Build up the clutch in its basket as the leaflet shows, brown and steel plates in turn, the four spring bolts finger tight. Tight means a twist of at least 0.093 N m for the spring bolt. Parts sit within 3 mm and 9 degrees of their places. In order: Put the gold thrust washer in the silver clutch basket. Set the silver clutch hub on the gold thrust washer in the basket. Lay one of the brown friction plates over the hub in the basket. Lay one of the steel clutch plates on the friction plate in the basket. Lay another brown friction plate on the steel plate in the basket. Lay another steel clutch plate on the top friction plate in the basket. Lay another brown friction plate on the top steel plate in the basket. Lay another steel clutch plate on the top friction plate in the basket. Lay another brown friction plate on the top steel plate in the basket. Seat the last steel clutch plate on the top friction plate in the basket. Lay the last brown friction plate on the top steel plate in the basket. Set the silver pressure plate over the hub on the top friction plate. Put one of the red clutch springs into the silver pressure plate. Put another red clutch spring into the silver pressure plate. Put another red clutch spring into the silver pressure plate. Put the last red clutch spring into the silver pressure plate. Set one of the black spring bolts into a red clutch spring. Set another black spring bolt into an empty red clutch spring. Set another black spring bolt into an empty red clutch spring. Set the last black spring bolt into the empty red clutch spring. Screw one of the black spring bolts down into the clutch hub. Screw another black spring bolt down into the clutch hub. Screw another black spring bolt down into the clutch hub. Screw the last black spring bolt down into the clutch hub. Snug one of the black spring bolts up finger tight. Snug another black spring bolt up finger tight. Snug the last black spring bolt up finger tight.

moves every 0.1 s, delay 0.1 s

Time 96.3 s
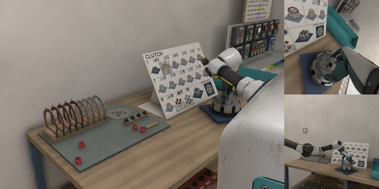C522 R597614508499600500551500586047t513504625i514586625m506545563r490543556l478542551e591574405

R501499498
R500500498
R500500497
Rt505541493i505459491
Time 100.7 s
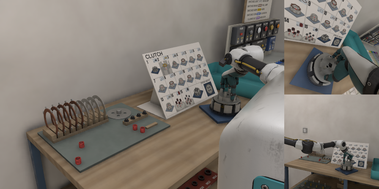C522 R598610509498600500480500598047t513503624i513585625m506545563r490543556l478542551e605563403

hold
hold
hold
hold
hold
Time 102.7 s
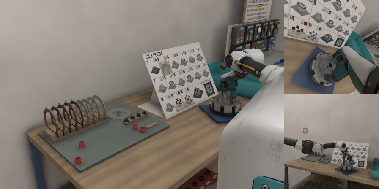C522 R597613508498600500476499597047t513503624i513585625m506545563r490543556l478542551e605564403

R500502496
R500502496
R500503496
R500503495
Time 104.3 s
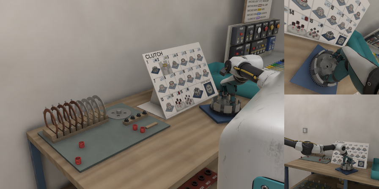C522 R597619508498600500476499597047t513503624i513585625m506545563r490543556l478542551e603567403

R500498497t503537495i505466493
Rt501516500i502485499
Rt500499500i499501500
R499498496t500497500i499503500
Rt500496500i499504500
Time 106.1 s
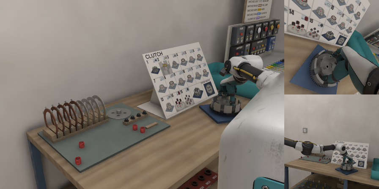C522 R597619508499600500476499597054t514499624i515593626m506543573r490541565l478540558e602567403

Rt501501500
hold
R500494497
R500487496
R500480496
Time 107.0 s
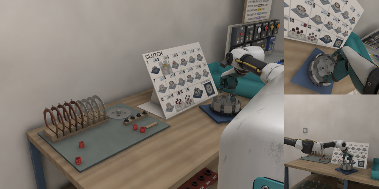C522 R597609508499600500476499597053t515500624i515593626m506543574r490540565l479539559e606563403

R500491496l500500501
Rr500500501
hold
hold
hold
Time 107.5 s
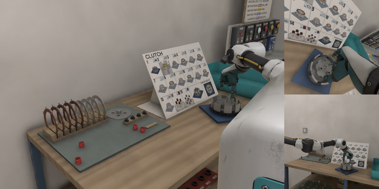C522 R597607508498600500476499597053t515500624i515593626m506543574r490540566l478539560e607561403

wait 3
Rt500498500i502503500m500500508
Rt500494500i505508500m499507527
Rt500490499i506509499m499533545
Rt500490499i507509499m501557540
Ri504505499m501552521
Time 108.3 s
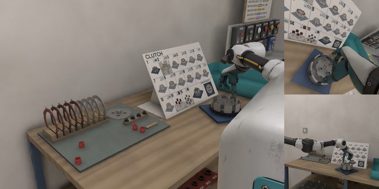C522 R597607508498600500476499597074t515492624i520602625m505562614r490540566l478539560e607561403

Rm501531504
Rm500512500
Rm500505500
R495497495500501500500t500509501i500491501m500489500
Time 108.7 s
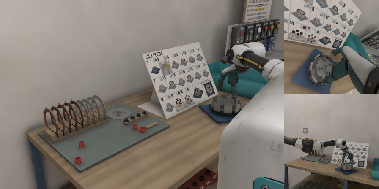C522 R597607508498600500476499597096t515488623i523606624m506605626r490540566l478539560e607561403

R482495494498503501500t500512501i500488501m500489499
R467492491497505502500t500515501i500487501m500489500
R449489487496508503500t500513500i501489500m500488500
R440487484496512503500t500513500i501489500m500488500
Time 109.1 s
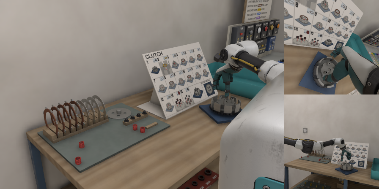C522 R588605506496600498481502598076t515502624i523592626m506593625r490540566l478539560e606562403

R434488482497514504500t500513500i500491500m500488500
R434490481498515504500t500512500i500489500m500488500
R435492479500516505500t500510500i500488500m500488500
R437494477501517506500t500509500i500487500m500488500
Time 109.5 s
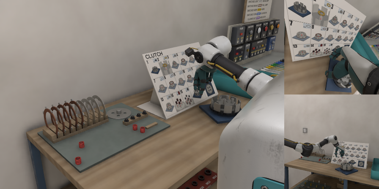C522 R562601500491599495500505600045t515517624i524578626m506577625r490540566l478539560e597572404

R437495475503517508500t500509500i500486500m500488500
R438496474504516509500t500509500m500489500
R437495472505516510500t500510500i500493500m500494500
R437493471505516511500t500504500m500497500
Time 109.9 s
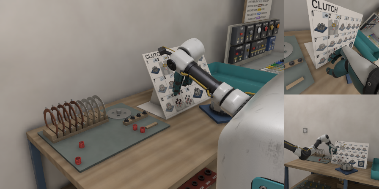C522 R536600491479598503523502597019t515528625i524563626m506562626r490540566l478539560e582584402

R437493471506515512500t500504500
R437494471507515513500t500503499i499497499m500497499r500500499l501500499
R438495472507515513500t500502500i500499500m500499500
R438494471507515512500
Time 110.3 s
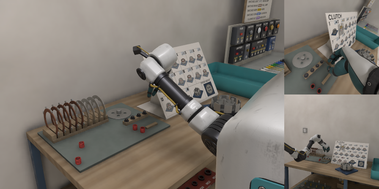C522 R509598481465592518544499590010t515534624i523559626m506559625r490540566l479539559e559596395

R439494471506514511500i500501500m500501500
R439494469507513511500r500500501l500500501
R438494469507513510500
R439494468507513509500
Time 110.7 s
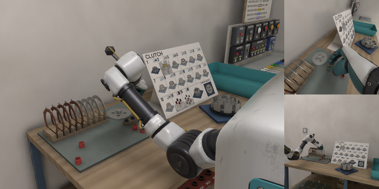C522 R484596470456583534561500580011t515534625i523560626m506560625r490540566l479539560e534600382

R440493469508511509500
R444495471508509509500
R453498478506506507500
R465502488504504505500
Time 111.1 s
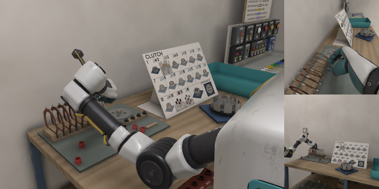C522 R460594459453574549572500570011t515534625i523560626m506560625r490540566l479539560e516596367

R478507499
R489509504501500501500
R496505504
R500501500
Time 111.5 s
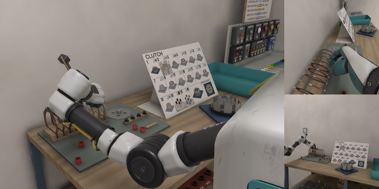C522 R451597459452571552574500568011t515534625i523560626m506560625r490540566l479539560e510592365

hold
hold
hold
hold
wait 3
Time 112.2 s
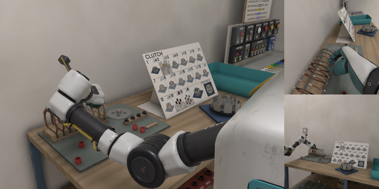C522 R451597459452571552573500568011t515534625i523560626m506560625r490540566l479539560e510592365

R501498500
R501498501
hold
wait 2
R495505504
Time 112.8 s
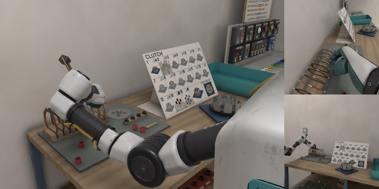C522 R452597460452571552573500568011t515534625i523560626m506560625r490540566l479539560e511592365

R490513510
R488517513
R489515511
R491512509
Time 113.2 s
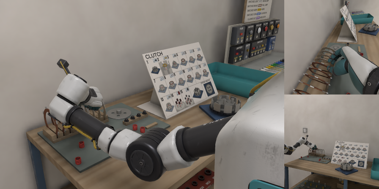C522 R448602463452571552573500568011t515534625i523560626m506560625r490540566l479539560e510589368

R494508506
R497503503
hold
hold
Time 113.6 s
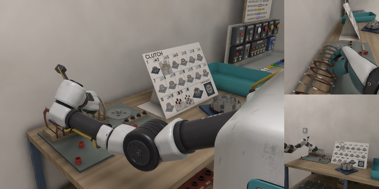C522 R445606467452571552573500568011t515534625i523560626m506560625r490540566l479539560e508585370

Rt500506500i500495500m500496501
hold
Rt500506500i500494500m500495500
Rt500505500i500494500m500494500
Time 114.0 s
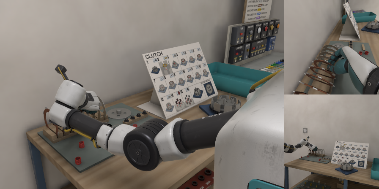C522 R445606467452571552573500568003t515539625i524556626m506556626r490540566l479539560e508585370

Rt500505498i500497499m500497499r500500499l500500499
Rt501515494i498494497m499494496r500500497l500500498
Rt503524489i497491495m499491494l501500497
Rt503524489i497489495m499490494r500500497
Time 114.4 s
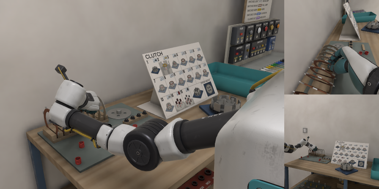C522 R445606467452571552573500568000t515541624i523554626m506554625r490540565l479539558e508585370

Ri498488495m499489494r500500497l501501497
Rt503522490r500500497
Rr500500497l500500498
Rr500500497l500500498
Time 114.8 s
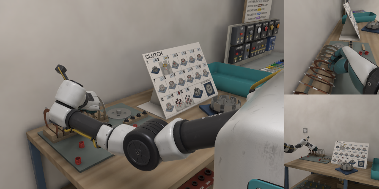C522 R445606467452571552573500568000t515541624i524554625m504554625r490540561l479540555e508585370

hold
Ri497488495r500501497l500501498
R503493496
R507485491
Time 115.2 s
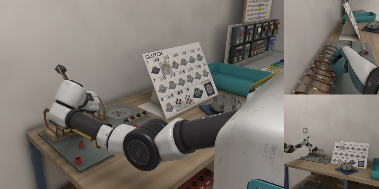C522 R445606467452571552573500568000t515541624i524554625m504554625r490540558l479540553e508585370

R513475485r500501499l500501499
R518468479
R521464476
R522464475r499501499l500501499
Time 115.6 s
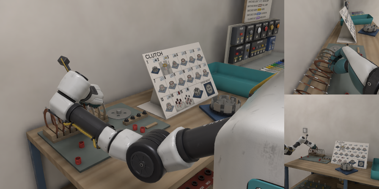C522 R451597461451571552573500568000t515541624i524554625m504554625r490542557l478541552e510590367

R526465477500499497500
R532468482498497493500
R541478493496492483500
R550493509492485471500
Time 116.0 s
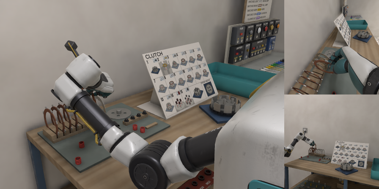C522 R462584452454574549571497570000t515541624i524554625m504554625r490542556l478542551e512595363

R554506523490480463500
R552511531488477461500t502522490i497487494r500501500
R548514535487475461500
R545514538487473462500
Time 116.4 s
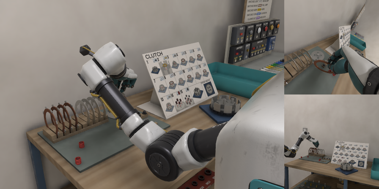C522 R484588461486595527542481589000t515541624i524554625m504554625r490543556l478542551e521595375

R545512539486472463500
R547510537485472465500
R549505534483471466500
R548501528482469468500
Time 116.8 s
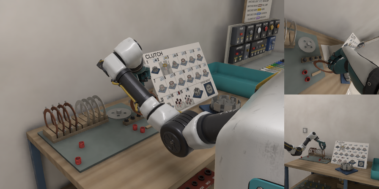C522 R505594476529595509496491600000t514541624i524553625m504554625r490543556l478542551e531589389

R549496523481467470500
R550495518481467472500
R553494515480466473500
R555494514479465474500
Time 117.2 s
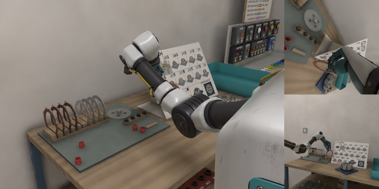C522 R526593486562578506457528586000t514541624i524553625m504554625r490543556l478542551e539581399

R558494513478465476500
R561496514478464477500
R564498513478465479500
R566500513477465481500
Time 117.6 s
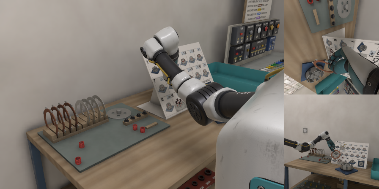C522 R551591492579558521440567544000t514541624i524553625m504554625r490543556l478542551e549576405

R566501513477465484500
R567500512477464486500
R559502508480468489500
R548504505484473492500
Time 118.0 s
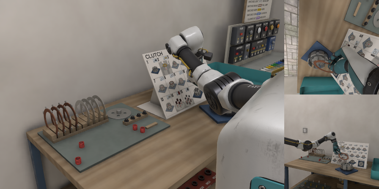C522 R578592499575551542448585490000t514541624i524553625m504554625r490543556l478542551e561570410

R531508502489481495500
R514511500495491497500
R503511498
R500505497
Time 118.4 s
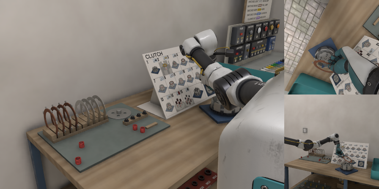C522 R588597501568552551458585469000t514541624i524553625m504554625r490543556l478542551e568567411

hold
hold
hold
Ri497486494m501489495
hold
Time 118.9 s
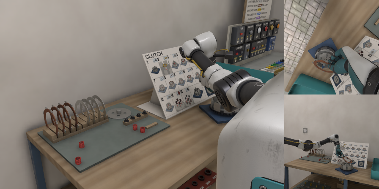C522 R589598501569552551458585469000t514541624i524553625m504554625r490543556l478542551e568568411

hold
hold
hold
hold
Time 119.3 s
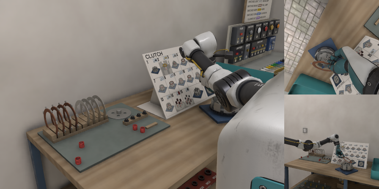C522 R588598501569552551458585469000t514541624i525552625m506554626r490543556l478542551e568568411

hold
R500498496
hold
hold
hold
